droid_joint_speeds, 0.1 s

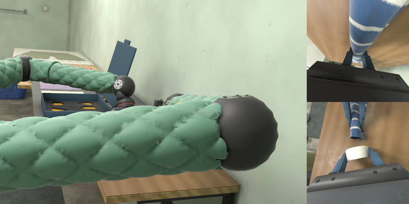R joints 105 29 -105 106 -57 49 139, 690 131 46, -15 55 -82, 96 27 0, 63. L joints 93 64 -92 118 112 -64 -41, 672 239 29, 0 -56 -83, 100 0 0, 27. Torso joints 487. Camera 215 -846 476, 43 87 -24, 90 -41 11

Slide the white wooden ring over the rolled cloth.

[0.00, 0.00, 0.00, 0.00, 0.00, 0.00, 0.00, 0.47, -0.03, 0.05, 0.05, 0.00, 0.09, 0.05, -0.09, 0.77, 0.000]
